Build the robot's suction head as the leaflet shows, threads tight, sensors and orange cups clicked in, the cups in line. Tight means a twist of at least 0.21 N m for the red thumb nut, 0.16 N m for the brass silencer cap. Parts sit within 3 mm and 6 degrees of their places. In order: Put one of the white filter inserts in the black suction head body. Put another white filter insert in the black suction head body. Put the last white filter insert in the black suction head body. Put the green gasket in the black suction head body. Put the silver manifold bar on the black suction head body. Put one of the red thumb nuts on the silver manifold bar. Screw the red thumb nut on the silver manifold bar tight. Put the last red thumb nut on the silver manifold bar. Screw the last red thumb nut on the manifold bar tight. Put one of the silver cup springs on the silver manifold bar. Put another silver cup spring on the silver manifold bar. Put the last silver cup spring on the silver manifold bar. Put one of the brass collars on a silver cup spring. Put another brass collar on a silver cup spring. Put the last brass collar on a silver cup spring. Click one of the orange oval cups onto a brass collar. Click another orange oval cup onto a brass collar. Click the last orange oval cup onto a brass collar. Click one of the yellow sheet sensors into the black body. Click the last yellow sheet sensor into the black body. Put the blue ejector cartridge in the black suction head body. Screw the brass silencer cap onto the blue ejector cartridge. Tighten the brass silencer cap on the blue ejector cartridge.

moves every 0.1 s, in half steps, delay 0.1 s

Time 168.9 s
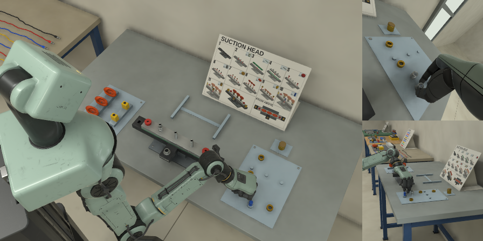C554 R550825397500600500599500488006t519536649i521570650m508552586r487548576e448789352

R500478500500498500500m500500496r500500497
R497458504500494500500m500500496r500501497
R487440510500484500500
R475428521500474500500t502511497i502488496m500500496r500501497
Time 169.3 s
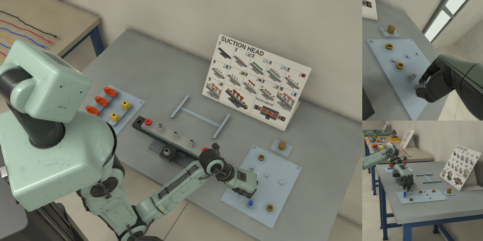C554 R549820398500600500599500490005t519537649i522571651m508552581r487549572e449789353

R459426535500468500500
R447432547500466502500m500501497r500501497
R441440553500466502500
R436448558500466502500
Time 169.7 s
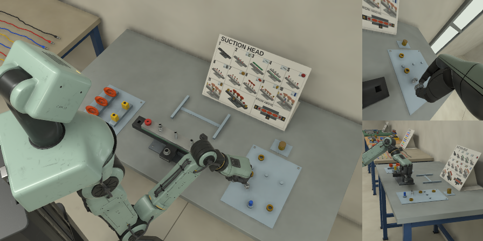C554 R541804405501600500599499512006t519537649i522570651m508553577r487550569e449789353

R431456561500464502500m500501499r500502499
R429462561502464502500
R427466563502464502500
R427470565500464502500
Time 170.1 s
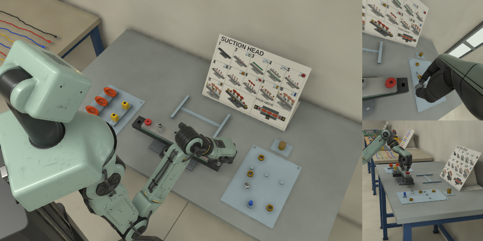C554 R526794418501600500592499538006t519537649i522570651m508554576r487552567e450789355

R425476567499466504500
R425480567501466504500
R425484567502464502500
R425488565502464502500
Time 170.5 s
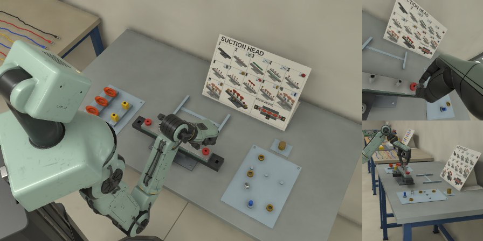C554 R507788433501600499577500563006t519537649i522570651m508554576r487552567e451789359

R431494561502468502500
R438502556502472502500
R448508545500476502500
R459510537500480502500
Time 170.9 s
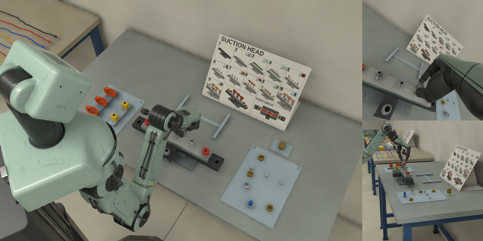C554 R494787445501600500562499578006t519537649i522570651m508554576r487552567e451788362

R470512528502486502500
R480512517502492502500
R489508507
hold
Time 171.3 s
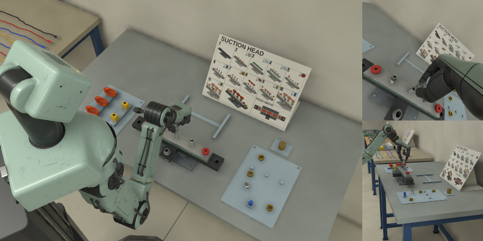C554 R487789451500600499553500585006t519537649i522570651m508554576r487552567e450788363

hold
hold
R500512502
R500524502
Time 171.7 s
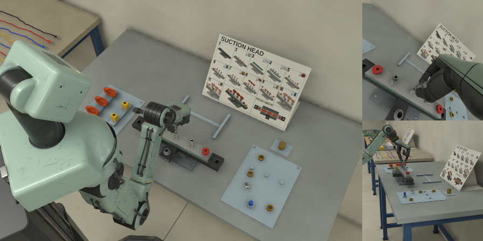C554 R487790451500600500553500585006t519537649i522570651m508554576r487552567e450788362

R500530500
R500532500t503512497i501489496
R500530500
R500528500
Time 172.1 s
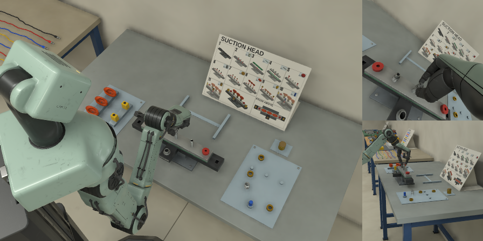C554 R487796452500600500553500585007t520537649i521570650m508554576r487552567e448789359

R500526500
R500522500
R500518500
R500512500
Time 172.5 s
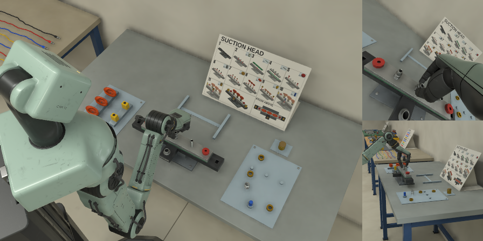C554 R487802452500600500553500585007t520537649i521570650m508554576r487552567e447789356

R500506500
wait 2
R500498500t501509498i501492498
Rt500503499i500497499
R500498500t500499500i500500499
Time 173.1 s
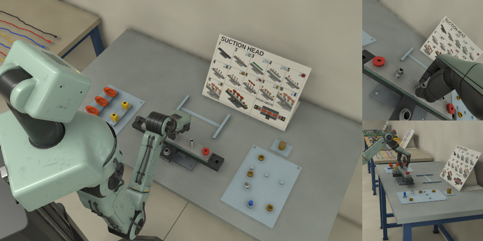C554 R487803452500600500553500585007t520537649i521570650m508554576r487552567e447789355

Ri500501500
Rt500499500
R500496500i500501500
R500476500t500497500i499502500
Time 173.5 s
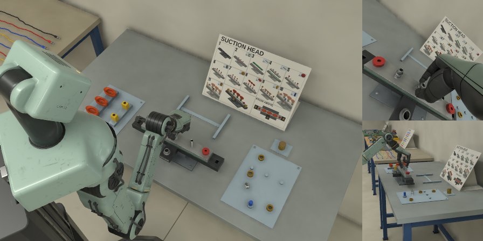C554 R487803452500600500553500585010t520535649i521572651m508554576r487552567e447789355

R504456497t500494500i499508500m500498503r500498503
R529456482500504500500t500494500i499509500m500499504r500497507
R555464463500508500500t499497500m500499509r500497508
R576480448500510500500t499500500m500501506r500499507
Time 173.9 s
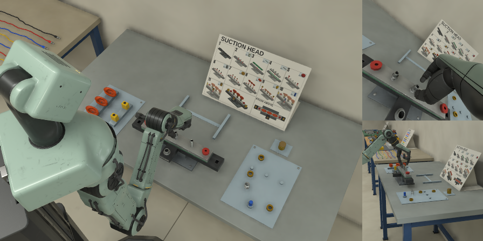C554 R489795450500600500554500584018t520529649i520579651m508553578r487550571e448789358

R587496439500512500500t500502500m500500503r500500505
R589506437498512500500m499500503
R589510437498512500500t500501500r500500502
R589514439498512498500m500500503
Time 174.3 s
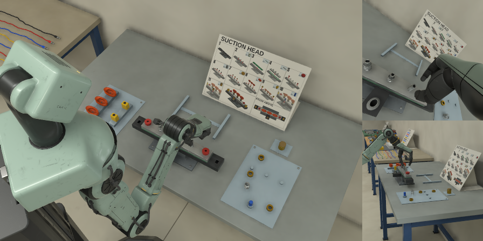C554 R507793437500600501561500579018t520530649i520582651m508553585r487549579e451789357

R589518439498514498500m500500503
R589520439498514498500
R589522439500512498500m500500502
R587526441500512498500
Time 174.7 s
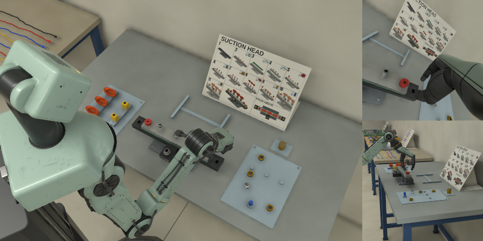C554 R527797424500600500568500573018t520530649i520582651m508552589r487549580e454789357

R584530443498514498500
R580534446498512500500
R573536451498510498500
R558536461498510498500
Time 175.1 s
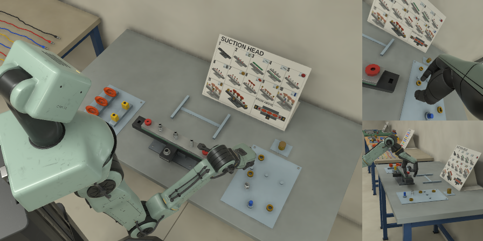C554 R546803411499600500575500567018t520530649i520582651m508552590r487549580e459788356

R544534470498508498500
R531528480500506498500
R520522489500504498500
R509512495
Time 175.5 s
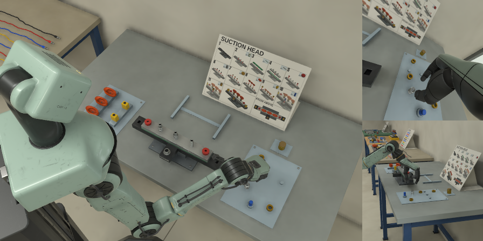C554 R557811404499600500578500562018t520530649i520582651m508552590r487549580e462788356

R502504498
hold
hold
R493518505
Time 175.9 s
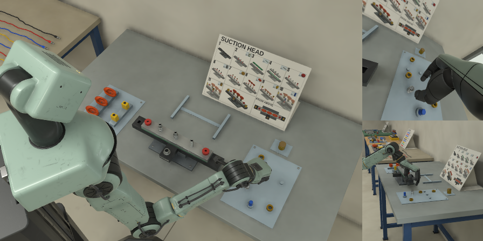C554 R558812403500600500579500562018t520530649i520582651m508552590r487549580e462788356

R490538511
R491544509
R493540505
R497532504
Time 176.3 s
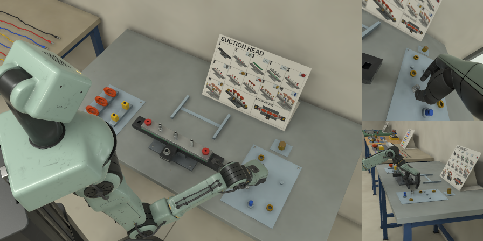C554 R556820405500600500579500562018t520530649i520582651m508552590r487549580e459788355

R500524502t500502500i500496500
R500514500t500506500i501493500
R500506500i501493500
Rt500505500i501493500
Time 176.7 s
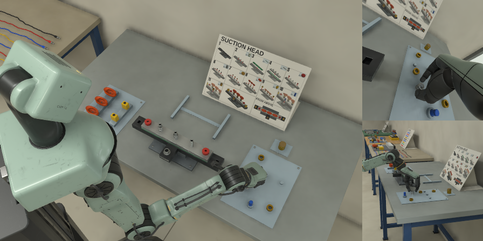C554 R556824405500600500579500562012t520534649i521577651m508552590r487549580e457788354

Rt500505500i501493500
Rt500505500i501493500
Rt500503499i500496499
Rt501507498i501492497m500500497r500500498
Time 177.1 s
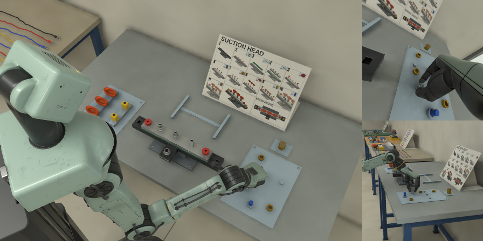C554 R556824405500600500579500562006t520537649i522572652m508552590r487549580e457788354

Rt501512496i502488495m500499496r500500496
Rm500500496
Rt501513496i501488496m500500496r500500497
R500496500m500500496r500500497
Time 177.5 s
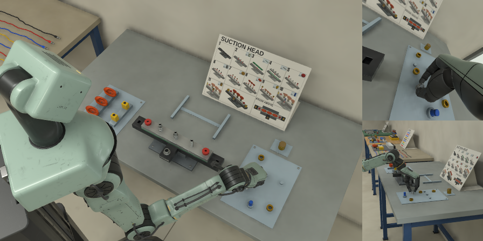C554 R556824405500600500579500562005t519538649i522571650m508552585r487549576e457788354

R498478500i502488497m500500496r500500497
R496456501500498500500t502512497m500500496r500501497
R487436510500492500500i502487496m500500496r500501497
R473424521500490500500
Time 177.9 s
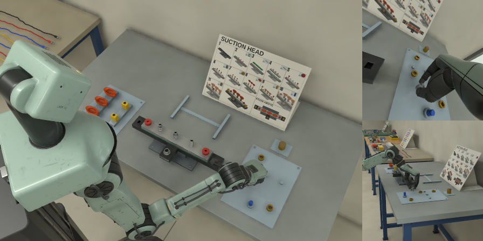C554 R555818406500600500578500563005t519538648i522571651m508553580r487549572e458788355

R455422532500488500500m500501497r500501497
R440430542500486502500
R429440549500486502500
R424448552500486502500t503512497i502488496m500501499r500501499
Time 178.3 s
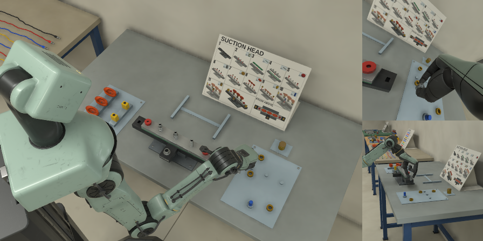C554 R542800415501600500571499571005t519538649i521571650m508554577r487551568e458788357

R420458554500486502500
R418464556500486502500
R418470558500486502500
R418474558500486502500
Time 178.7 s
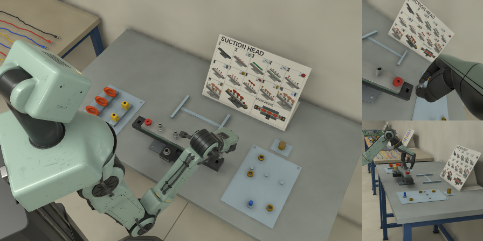C554 R527793425501600500564499577006t519538649i521570650m508554576r487552568e456788358

R420480556502486502500
R427486551502486502500
R438494542500490502500
R451498534500492502500
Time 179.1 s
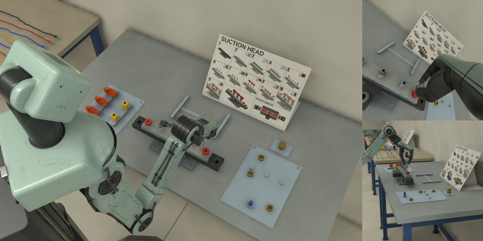C554 R510789436501600500556500583006t520538649i521570650m508554576r487552568e454788360

R464502525502494502500
R476502517502496502500
R487502508
hold
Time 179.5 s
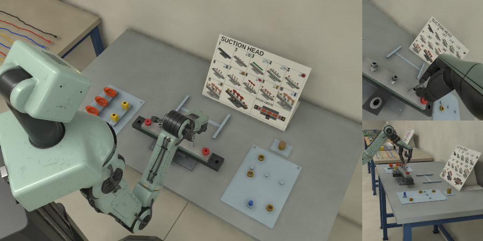C554 R502789441501600500553500585006t520538649i521570650m508554576r487552568e452788361

hold
hold
R500514502
R500526502
